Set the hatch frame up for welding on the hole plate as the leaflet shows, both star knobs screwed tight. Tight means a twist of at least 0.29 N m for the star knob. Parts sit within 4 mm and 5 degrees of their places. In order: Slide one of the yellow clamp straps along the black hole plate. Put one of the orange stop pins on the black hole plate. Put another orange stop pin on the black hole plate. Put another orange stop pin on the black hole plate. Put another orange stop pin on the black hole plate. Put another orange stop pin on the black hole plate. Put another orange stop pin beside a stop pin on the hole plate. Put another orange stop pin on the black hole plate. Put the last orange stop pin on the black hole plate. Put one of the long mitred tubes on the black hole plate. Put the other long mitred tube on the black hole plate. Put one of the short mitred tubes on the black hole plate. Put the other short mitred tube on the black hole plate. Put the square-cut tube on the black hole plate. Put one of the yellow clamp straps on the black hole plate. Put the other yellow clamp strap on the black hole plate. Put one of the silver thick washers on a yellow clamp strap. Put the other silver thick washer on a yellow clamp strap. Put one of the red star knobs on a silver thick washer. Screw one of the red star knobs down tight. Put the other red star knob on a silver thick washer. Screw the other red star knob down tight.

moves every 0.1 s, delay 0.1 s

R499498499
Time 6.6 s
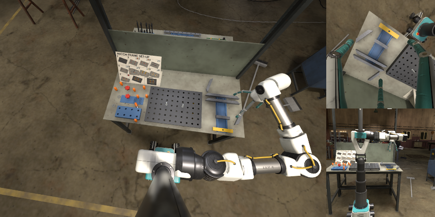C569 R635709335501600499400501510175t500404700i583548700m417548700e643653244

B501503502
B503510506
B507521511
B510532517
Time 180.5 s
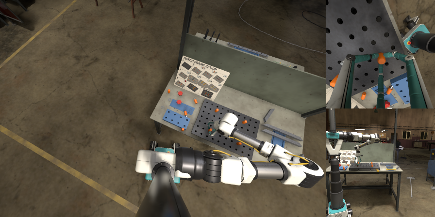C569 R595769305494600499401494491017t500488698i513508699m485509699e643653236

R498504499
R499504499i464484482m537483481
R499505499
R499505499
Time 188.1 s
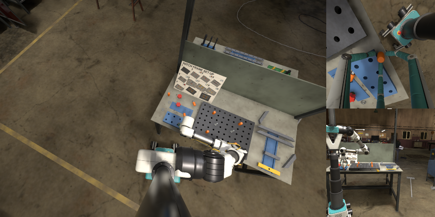C569 R540794309500600499401500486035t500476700i521512700m479512700e614721256

hold
hold
Rt500503500i498499500m503498500
Rt500505500i496497500m505497500
Rt500505500
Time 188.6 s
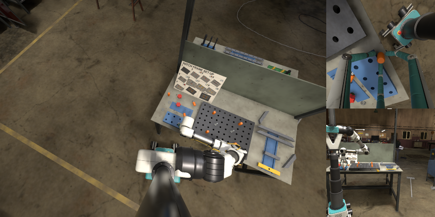C569 R540794309500600499401500486033t500477700i520512699m480511700e614721255

Rt500505500i496498500m505497500
Rt500505500i496498500m505497500
Rt500505500i496498500m505497500
Rt500501500i499500500m502499500
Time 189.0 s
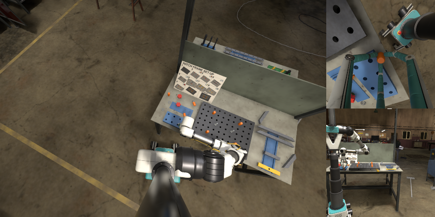C569 R540794309500600499401500486022t500483700i516509700m485509700e614721255

Rt500510496i487493495m514492494
Rt500520491i474485488m526485487
Rt500528488i465480482m535480481
Rt500523491i470483485m530482485
Rt500517494i476486489m524485489
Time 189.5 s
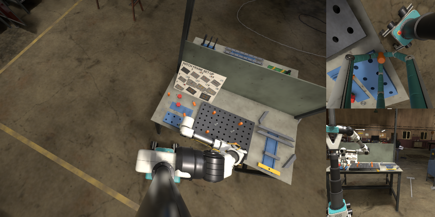C569 R540795309500600499401500486018t500486698i514508699m487508699e614721255

hold
hold
R498490500
R499481500
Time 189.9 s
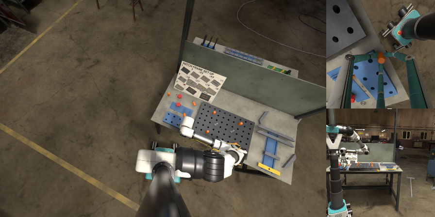C569 R540794309500600499401500486018t500486698i514508699m487508699e614721255

R502470502
R508463505
R520461510499500500500t500519493i472484487m527483487
R533463516498499501500t500522492i469482485m531481485
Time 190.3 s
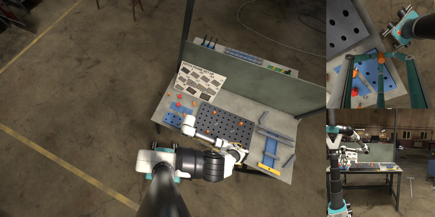C569 R541785310500600499401500486018t500486698i514508699m487508699e616719257

R544466520497499501500t500524490i466481482m534479482
R550469523496500501500
R552472520i466481483
R554476516498501501500t500524491m534480482
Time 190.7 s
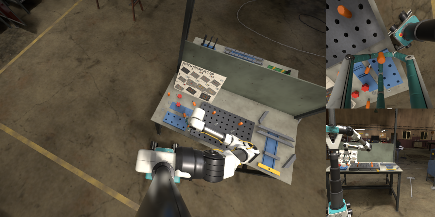C569 R556775316499600496401498486017t500486698i514508699m487508699e624708258

R556480508500501501500
R559483502501502501500
R561486497502502501500
R563488495502502500500
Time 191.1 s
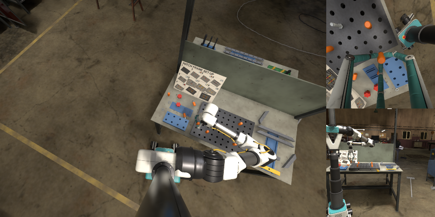C569 R574769319498600495401497488017t500486698i514508699m487508699e634693253

R563489496502502500500
R563490497502502500500
R565491498502502500500
R567492498
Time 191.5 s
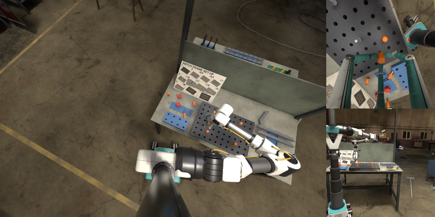C569 R595766318497600497401497490017t500486698i514509699m487508699e641672243

R567494499501501500500
R563497500
R554504500
R544511500
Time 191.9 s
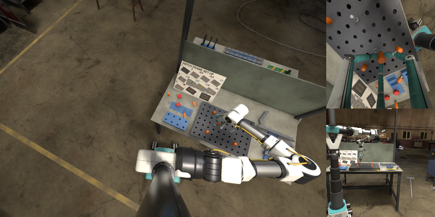C569 R616766318496600498401496491017t500486698i514509699m487508699e643655238

R531519499
R520524499
R510526499
R505525498
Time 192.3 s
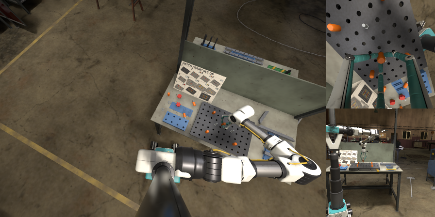C569 R627772318496600498401496491017t500486698i514509699m487508699e642655238

R503520498
R501515498
R500509499
hold
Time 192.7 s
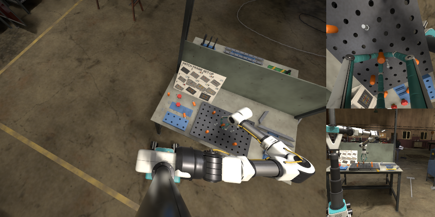C569 R628779318496600498401496491017t500486698i514509699m487508699e642660239

hold
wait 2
R499501498501500500500
R499504497
R499506497
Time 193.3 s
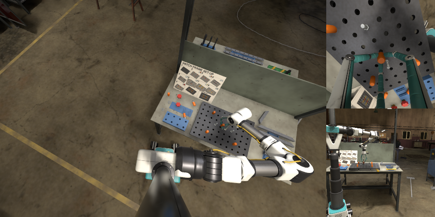C569 R628780318496600499401496491017t500486698i514509699m487508699e642661239

R499506498t500523492m535480482
R498505499
R499504500
hold
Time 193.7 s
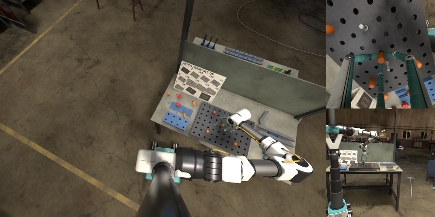C569 R628783318496600499401496491017t500486698i514508699m487508699e642662239

hold
hold
R498498499
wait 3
R498498498
hold
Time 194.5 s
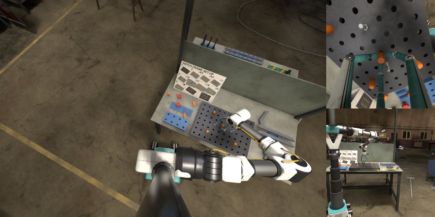C569 R628784318496600499401496491017t500486698i514508699m487508699e642663239

R499499498
hold
R499501499
R499502499
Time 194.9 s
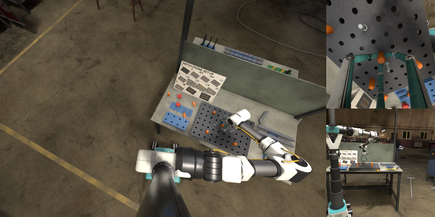C569 R628784317496600499401496491017t500486698i514508699m487508699e642663239

R499503499
R499503499
R499504499
R499504499
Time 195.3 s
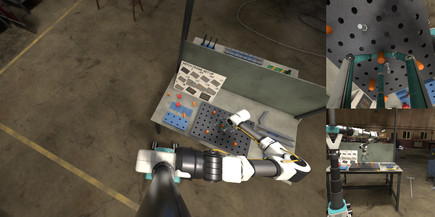C569 R628785317496600499401496491017t500486698i514508699m487508699e642664239

R499505499
R499504499
R499504499
R499504499
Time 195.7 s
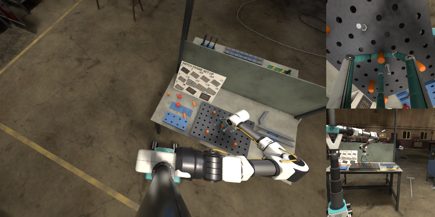C569 R628787317496600499401496491017t500486698i514508699m487508699e642665239

R499504498
R499503498
R499502498
R499501499i466481482m536480481
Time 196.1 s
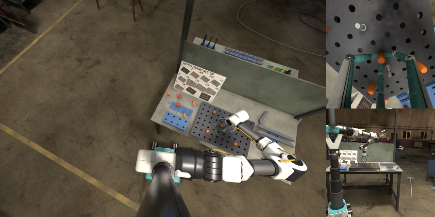C569 R628789317496600499401496491017t500486698i514508699m487508699e642667239

R499502499
hold
R499502499
hold
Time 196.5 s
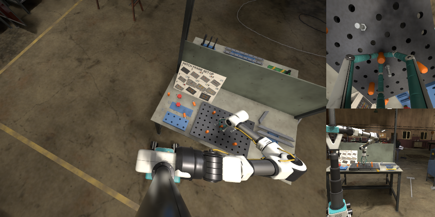C569 R629789318496600499400496491017t500486698i514509699m487508699e642667240

R499498499
hold
hold
R499499499
hold
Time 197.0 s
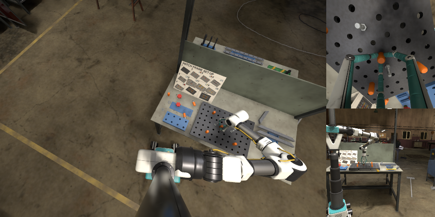C569 R629789317496600499401496491017t500486698i514508699m487508699e642667240

hold
Rt500517494i474485488m527485487
Rt500506499i491495497m510495497
Rt500499500i501500500m499500500
Rt500499500i501501500m499501500
Rt500498500i501501500m499501500
Rt500498500i501501500m499501500
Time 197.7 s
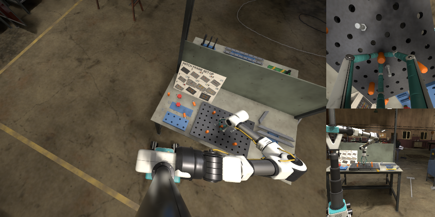C569 R629789317496600499401496491022t500484699i516510699m485510700e642667240

R499499499t500494500i505502500m495503500
Rt500491500i508504500m491504499
Rt500492500i506503500
Rt500495501m496502500
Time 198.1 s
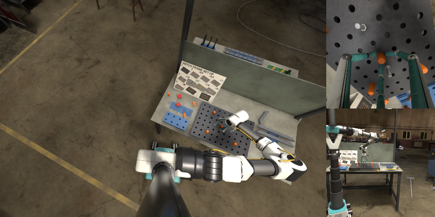C569 R628789317496600499401496491036t500477699i522513699m478513699e642667240

hold
hold
R498491498t500499500
R498482498
R498469499
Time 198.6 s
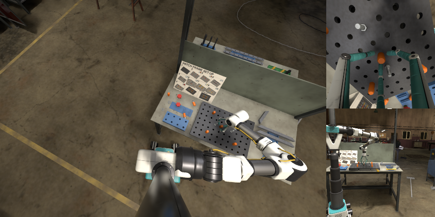C569 R628788317496600499401496491042t500473700i523514699m476514700e642667239

R497461501
R491457506
R483460511
R469469517500499500500
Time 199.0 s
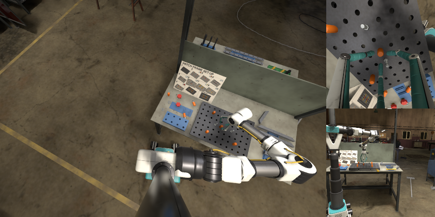C569 R627776318497600500400497491042t500472700i523514699m476514700e642659239

R458480522500499499500
R449487527
R446490530500499499500
R443492533500499499500
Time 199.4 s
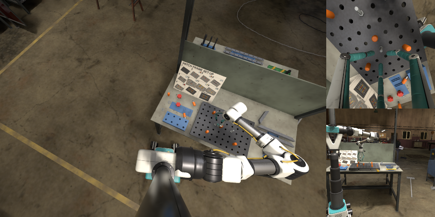C569 R614770326497600499401497490042t500472700i523514699m476514700e642665241

R442493535500499499500
R442493536500499499500
R442493536500499499500
R442492535500498498500
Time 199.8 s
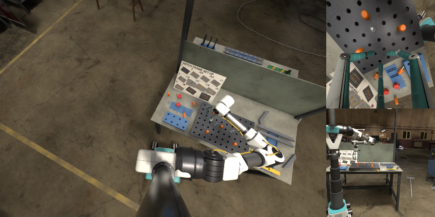C569 R596768337498600499401498489042t500472700i523514699m476514700e637685252

R442492534
R443492533
R444492533501499499500
R445493534
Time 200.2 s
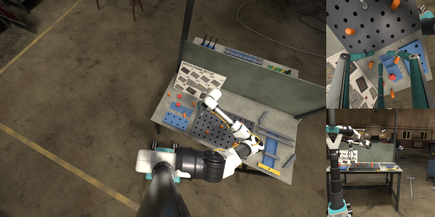C569 R578766348500600499401499487042t500472700i523514699m476514700e627700268

R447494537501499499500
R448496539
R449499540
R450501540
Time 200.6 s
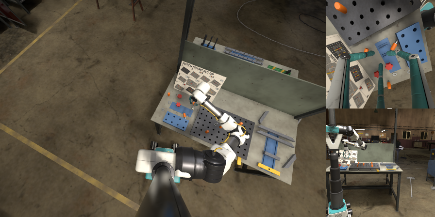C569 R561765361500600499401500486042t500472700i523514699m476514700e614707284

R451502540t500501500i500499500m501499500
R451502540
R450503540
R449502540
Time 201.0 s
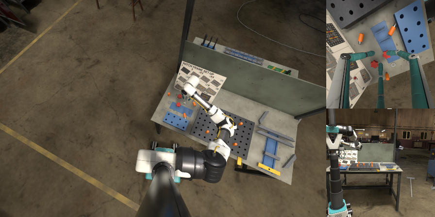C569 R546766374500600499401500486041t500473699i523513699m477513700e600710298

R449502540
R449501540
R449502540
R452503538
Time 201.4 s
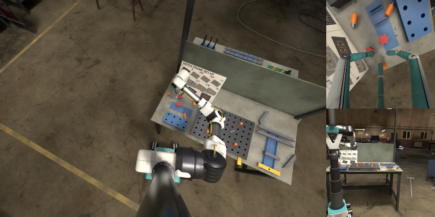C569 R530767388500600499401500486040t500473699i523513699m477513700e584708311

R457506535
R464510528
R472514521
R480519513
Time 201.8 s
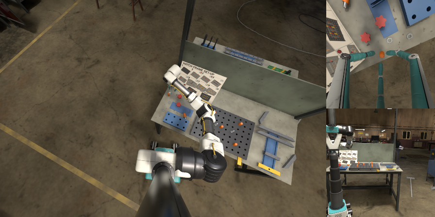C569 R516770399501600499401500486040t500473699i523513699m477513700e565704321

R487521508
R492520504
R495516502
R497510501
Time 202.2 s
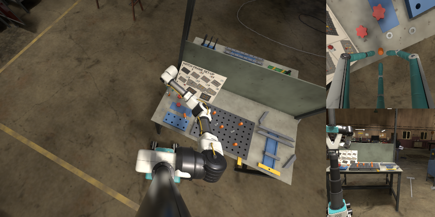C569 R513776402501600499401500486040t500473699i523513699m477513700e561704322

hold
hold
hold
hold
R499505499
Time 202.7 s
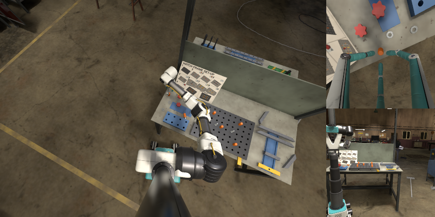C569 R513779402500600500401500486040t500473699i523513699m477513700e559704322

R499511499t500501500i499500500m501499500
R498517499t500504499i495498499m505497499
R498520500t500502500i499500500m501499500
R498522500t500504499i496498499m505497499
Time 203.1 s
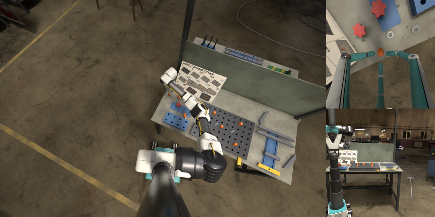C569 R512783402500600500401500486034t500476699i520512699m480511699e558706321

R499522500500500499500t500499501i501500501m499500501
R499521499
R499519498t500499501m498501501
R498516498500500500500m499501500
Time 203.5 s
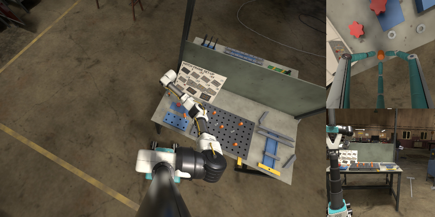C569 R512791402501600499401501486035t500475700i521512700m480511700e554707321

R499513498
R499508498
hold
hold
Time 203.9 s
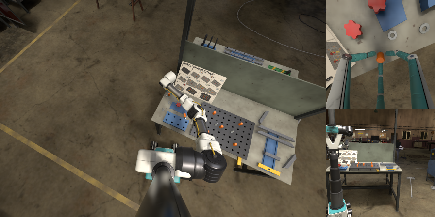C569 R512794402501600499401501486035t500476700i521512700m479512700e553708320

hold
R500499499t500506500i495498500m505497500
hold
Rt500506500i495497500m505497500
R499499499t500506500i496497500m505497500
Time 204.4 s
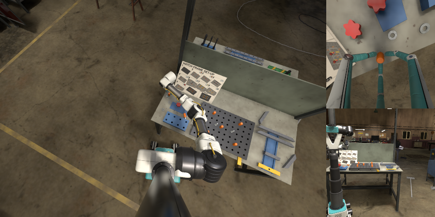C569 R512795402501600499401501486026t500481700i517510700m483509700e553708320

Rt500506500i496497500m505497500
Rt500501500i495497500m501500500
Rt500507497i492496497m508495497
Rt500517493i480489491m521488491
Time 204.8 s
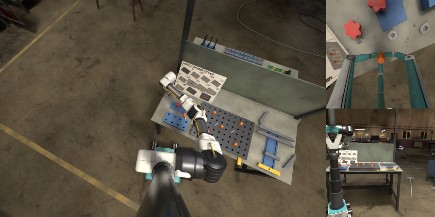C569 R512795402501600499401501486021t500484701i515509700m485509700e553708320

Rt500522492i476486489m526485488
hold
Rt500519493i477485489m525484488
hold
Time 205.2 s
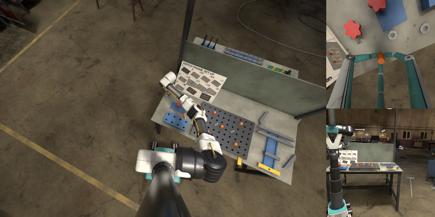C569 R512795402501600499401501486018t500486699i513509699m486509700e553708320

R499497499
R499490500
R499481500
R500468501
